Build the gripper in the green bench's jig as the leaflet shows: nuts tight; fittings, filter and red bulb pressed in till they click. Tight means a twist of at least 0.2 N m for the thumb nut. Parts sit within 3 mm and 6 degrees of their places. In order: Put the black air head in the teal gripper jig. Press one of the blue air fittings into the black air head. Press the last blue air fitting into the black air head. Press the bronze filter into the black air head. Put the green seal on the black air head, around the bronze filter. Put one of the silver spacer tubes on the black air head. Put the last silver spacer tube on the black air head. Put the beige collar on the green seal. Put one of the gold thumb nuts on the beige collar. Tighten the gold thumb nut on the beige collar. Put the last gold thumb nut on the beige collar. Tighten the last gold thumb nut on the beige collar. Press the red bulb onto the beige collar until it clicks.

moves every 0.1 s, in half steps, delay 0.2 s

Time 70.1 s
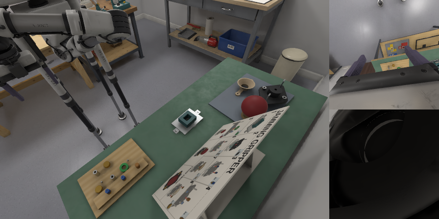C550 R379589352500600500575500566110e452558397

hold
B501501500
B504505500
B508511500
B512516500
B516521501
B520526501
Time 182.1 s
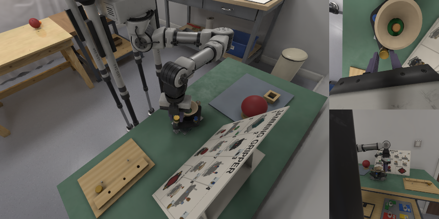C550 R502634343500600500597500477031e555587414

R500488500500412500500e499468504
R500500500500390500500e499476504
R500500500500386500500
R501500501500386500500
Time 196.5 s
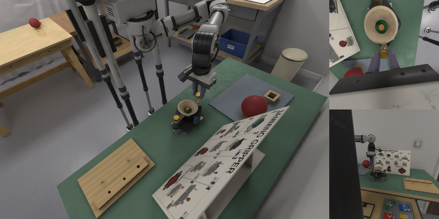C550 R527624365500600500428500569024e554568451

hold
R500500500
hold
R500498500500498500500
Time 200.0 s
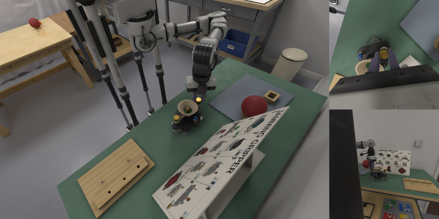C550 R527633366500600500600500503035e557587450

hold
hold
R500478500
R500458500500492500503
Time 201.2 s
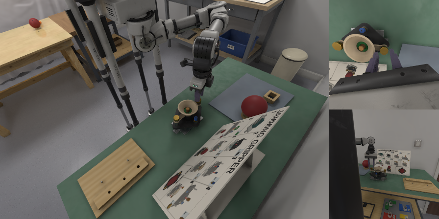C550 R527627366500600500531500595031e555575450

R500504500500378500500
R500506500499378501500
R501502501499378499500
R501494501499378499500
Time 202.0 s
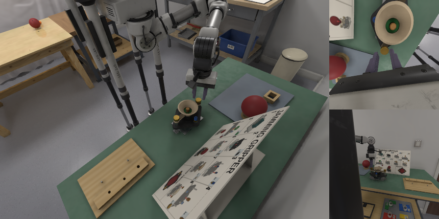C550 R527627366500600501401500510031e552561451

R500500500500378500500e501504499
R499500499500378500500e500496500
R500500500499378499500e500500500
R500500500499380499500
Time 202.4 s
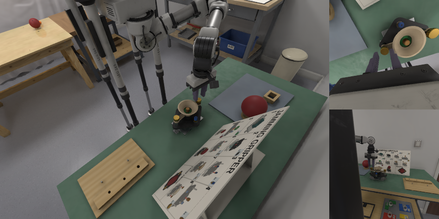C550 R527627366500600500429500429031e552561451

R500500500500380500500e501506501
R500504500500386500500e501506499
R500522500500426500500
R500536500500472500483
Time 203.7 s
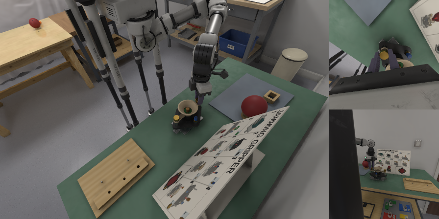C550 R527633366500600500514500401024e553564451

R500500500500622500500e510540498
R500500500500622500500
R500500500500622500500
R500500500500622500500
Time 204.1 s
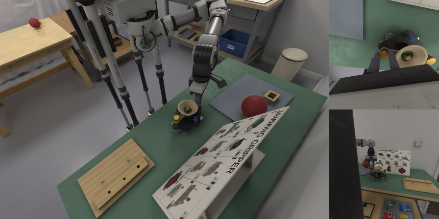C550 R527633366500600500436500423024e555571451

R500500500501622501500
R501500501501622501500
R501500501500622500500e504530498
R501502501500622500500
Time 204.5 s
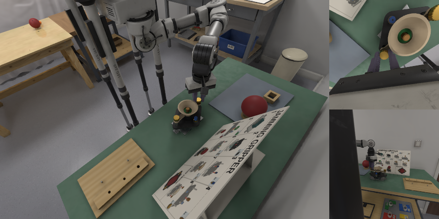C550 R527633366500600500400500502024e556576451

R501502501500622500500
R503500500501622501500
R503500500503620500500e504524496
R503502500501620499500
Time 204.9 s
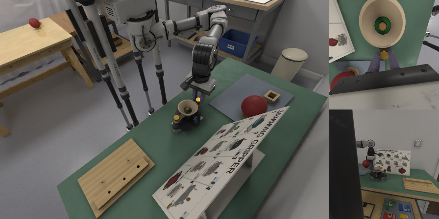C550 R527633366500600499438500579024e556582450

R501502501500622500500
R501502501500622500500
R503502500501622499500
R503502500501622499500e500496497
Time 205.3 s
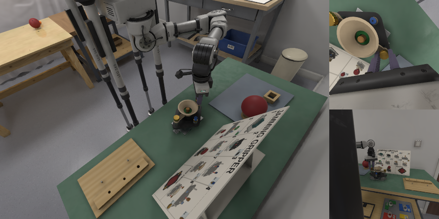C550 R527633366499600500521501598024e557586450

R501502499501622499500e500484500
R501502499500622500500
R501502499500614500515
R501502499500574500504
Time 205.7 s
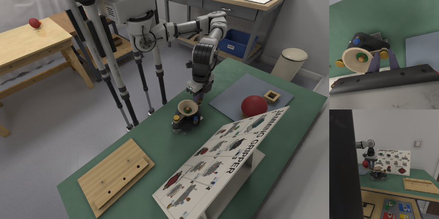C550 R527633366500600500589500545024e557586450

hold
hold
hold
hold
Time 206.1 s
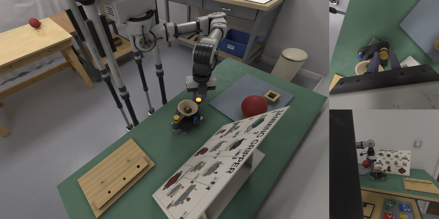C550 R527633366499600500600501503028e557587450

R500478500
R500458500500492500503
R500466500501452499500
R500488500500406500500
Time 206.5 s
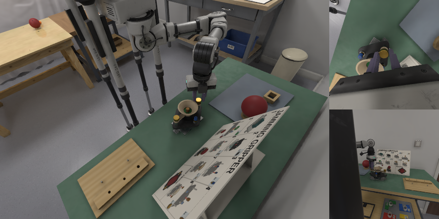C550 R528629366500600500600500505028e557585449

R500500500500382500500
R500502500500378500500
R500500500500378500500
R500500500500378500500
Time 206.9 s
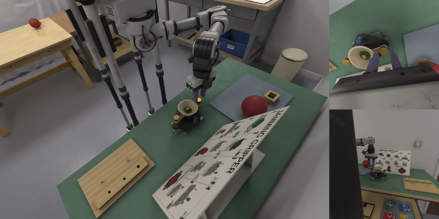C550 R527627366500600500568500573031e556579450

R500500500500378500500
R500500500499378499500
R500502500499378499500
R501506501500378500500
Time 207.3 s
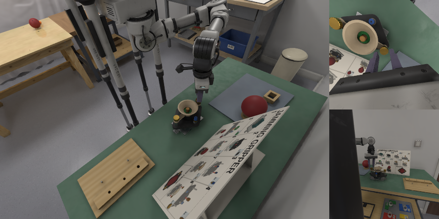C550 R527627366500600500487500599031e555572451

R501502501500378500500
R500496500499378499500
R500494500499380499500
R500498500500380500500e492474503
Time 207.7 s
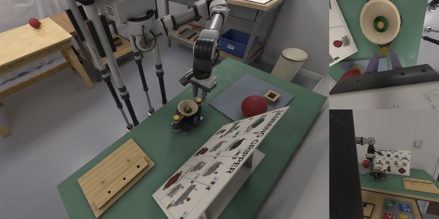C550 R527628366500600500415500552031e553565451

R500500500499378501500e496492502
R500500500500378500500e499496501
R500498500499378499500e501504501
R499500499499378499500
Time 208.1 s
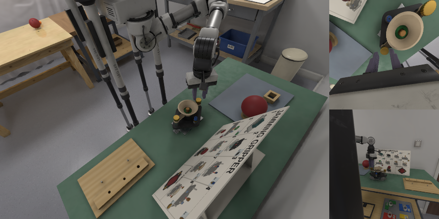C550 R527627366499600500406500467031e552561452

R500500500500378500500e503508500
R500500500500378500500
R500500500500378500500e503508500
R500502500500386500500e503508500
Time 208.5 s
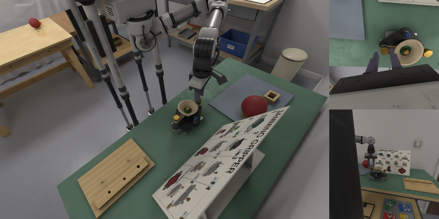C550 R527627366499600500466500406031e552561452

R500522500500428500500
R500538500500472500483
R499530501
hold
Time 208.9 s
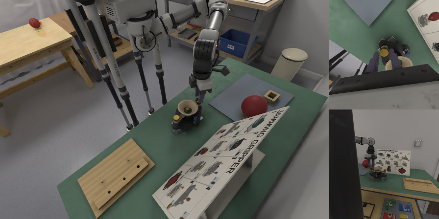C550 R527631366499600500520500402031e552563451

R500500500
R500500500501508499500
R500502500500550500500
R500502500500594500500
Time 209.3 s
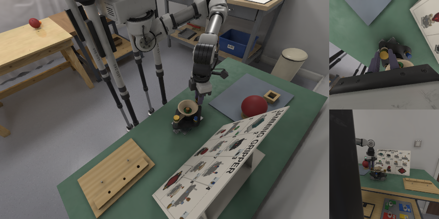C550 R527633366500600500518500402023e553564451

R500502500500618500500e510538498
R500502500500622500500
R500502500500622500500
R500502500500624500500
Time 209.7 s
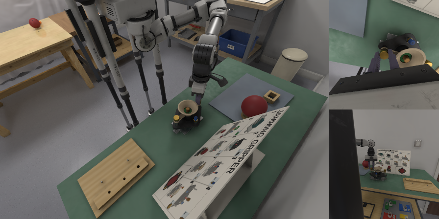C550 R527633366500600500445500416023e554570451

R500502500501624501500e507536498
R500502500501622501500
R500502500500622500500
R501502501500624500500
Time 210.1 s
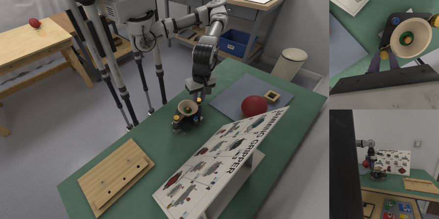C550 R527633366500600500401500490023e556576451

R501502501501622501500
R501502501501622501500
R503502500500622500500
R503502500500622500500e503528497
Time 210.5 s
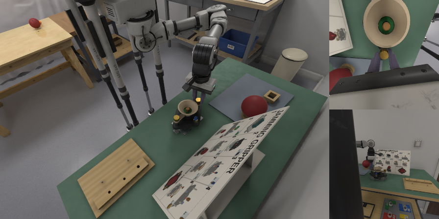C550 R527633366500600500429500571023e556581450

R503502500500622500500
R501502499501622499500
R501502499501622499500
R501502499503622500500
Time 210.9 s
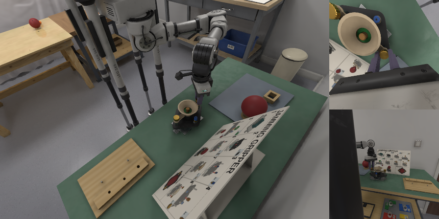C550 R527633366500600499511501599023e557586450

R503502500501622501500e499490499
R501504499500622500500
R501502499500622500500
R501502499500614500515
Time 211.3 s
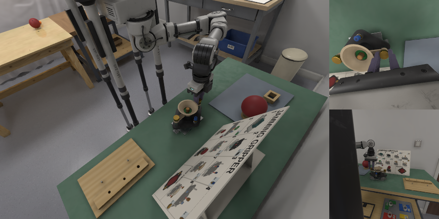C550 R527633366500600500584500555023e557586450

R501502499500572500504
R501502499500528500500
hold
R499502499
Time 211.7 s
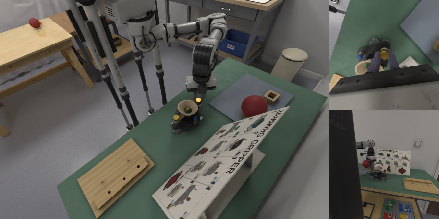C550 R527633366500600500600500503037e557588449

hold
hold
hold
hold
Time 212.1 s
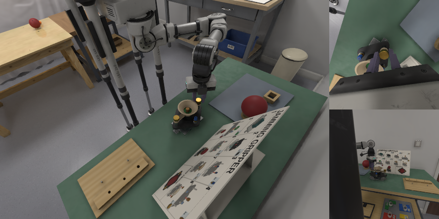C550 R527633366500600500600500503027e557588449

hold
R500478500
R500460500500492500504
R500466500500452500500
R501488501500406500500
R501498501500382500500
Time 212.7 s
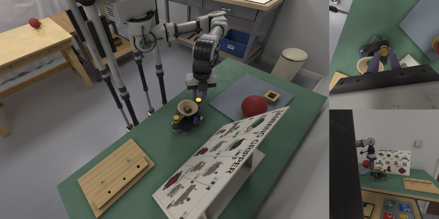C550 R527628366500600500599500517027e557584449

R500500500500378500500
R500500500500378500500
R500500500500378500500
R500500500500378500500
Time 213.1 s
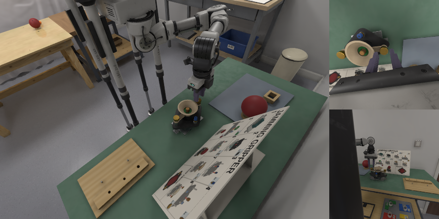C550 R527627366500600500551500586031e556578450

R500502500500378500500
R500504500500378500500
R501506501499378499500
R501502501499378499500
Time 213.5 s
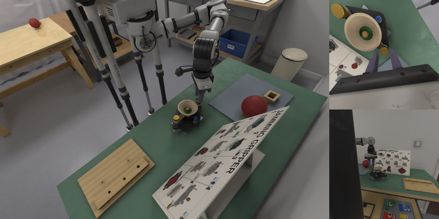C550 R527628366499600500465500594031e555571451

R500494500500378500500
R500494500500378500500
R500498500500378500500
R500500500499378499500e499492501
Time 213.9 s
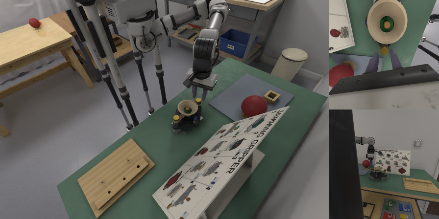C550 R527628366500600500405500532031e552563452

R500500500499378499500
R500500500500380500500e503508500
R500500500500378500500e500500500
R499500499499378499500e500500500
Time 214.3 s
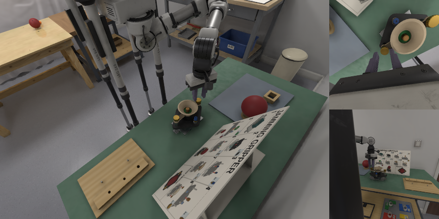C550 R527628366500600500415500447031e552561452

R500500500499378499500e500500500
R500500500500378500500e499494501
R500504500500386500500e503506500
R500520500500428500500
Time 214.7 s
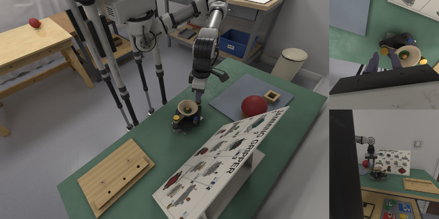C550 R527628366500600500488500401031e552561452

R500538500500472500483
R500530500
Re504512498
hold
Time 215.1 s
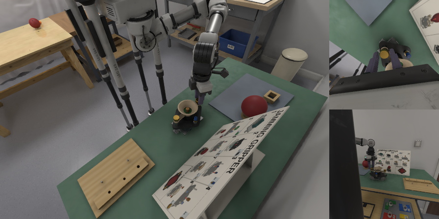C550 R527633366500600500521500402031e553564451

R500500500
hold
R500500500500508500500
R500500500500550500500
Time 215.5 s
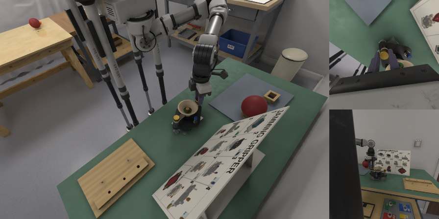C550 R527633366500600500520500402024e553565451

R500502500500594500500
R500502500500618500500
R500502500500622500500
R500502500501622501500e508536500
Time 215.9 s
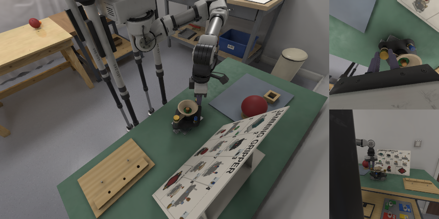C550 R527633366500600500465500406024e554569451

R500502500501622501500
R500502500501622501500
R500502500500622500500
R501502501500622500500
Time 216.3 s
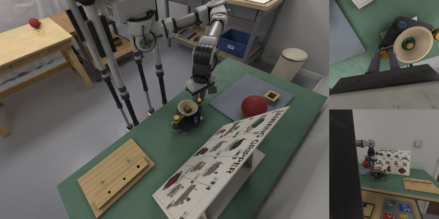C550 R527633366500600500405500469024e555575451

R501502501500622500500e504534498
R501502501501622501500
R501502501501622501500
R503502500500622500500
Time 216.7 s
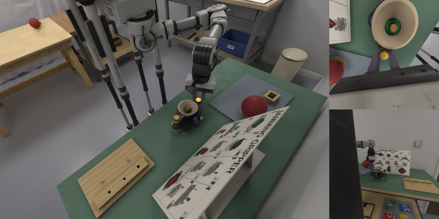C550 R527633366500600500416500554024e556581450

R503502500500622500500
R503502500501622499500
R503502500501622499500e501520493
R503502500503620500500
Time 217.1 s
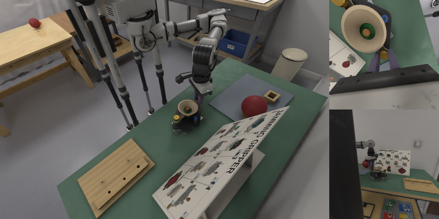C550 R527633366500600499489501599024e557585450

R503502500501620501500
R503502500500622500500e499488501
R501502499500622500500
R501502499500622500500
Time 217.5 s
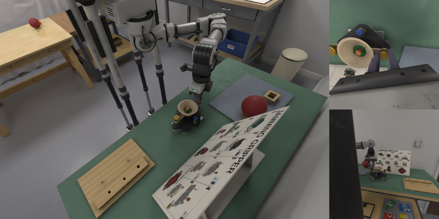C550 R527633366499600500570501572024e557587450

R501502499500614500515
R501502499500574500504
hold
R500502497500504500500
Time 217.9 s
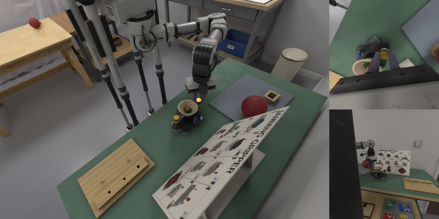C550 R527633366500600500600500505024e557588450

hold
hold
hold
hold
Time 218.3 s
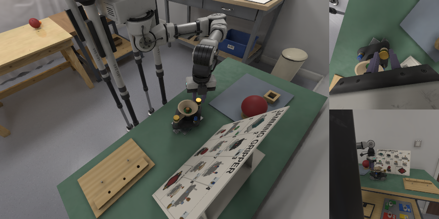C550 R527633366500600500600500503028e557588449

R500478500
R500460500500492500503
R500468500500450500500
R501488501500406500500
R501498501500384500500
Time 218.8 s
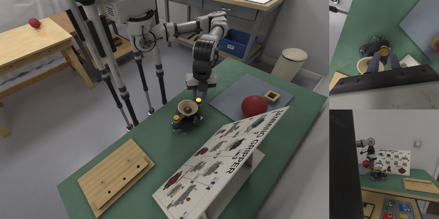C550 R527628366500600500599500517030e557584449

R500500500500378500500
R500500500500378500500
R500500500500378500500
R500500500500378500500
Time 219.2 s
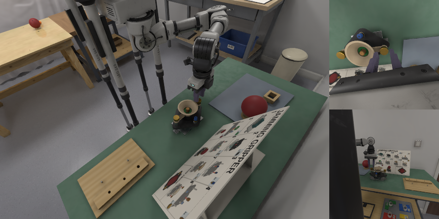C550 R527628366500600500551500586031e556579450

R500502500500378500500
R501504501500378500500e490460504
R501506501500378500500
R500500500499378499500
